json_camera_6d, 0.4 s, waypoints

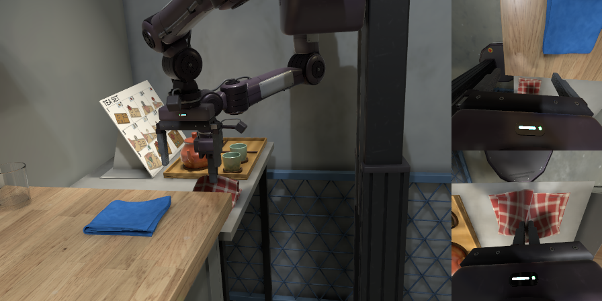R -33 74 1245, 6 95 30, -17 30 -94, 7. L -75 21 982, 7 95 30, -97 -1 26, 110. Base. Camera 515, -7 -95 -30
{"right": {"position": [-0.033, 0.074, 1.245], "rotation": [0.984, -0.011, -0.180, -0.169, 0.303, -0.938], "gripper": 0.007}, "left": {"position": [-0.075, 0.021, 0.982], "rotation": [-0.252, 0.307, -0.918, -0.965, -0.014, 0.260], "gripper": 0.110}, "base": [0.000, 0.000, 0.000]}

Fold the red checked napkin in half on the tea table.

{"right": {"position": [-0.038, 0.000, 1.222], "rotation": [0.983, -0.013, -0.182, -0.169, 0.306, -0.937], "gripper": 0.007}, "left": {"position": [-0.076, 0.021, 0.982], "rotation": [-0.252, 0.307, -0.918, -0.965, -0.014, 0.260], "gripper": 0.110}, "base": [0.000, 0.000, 0.000]}
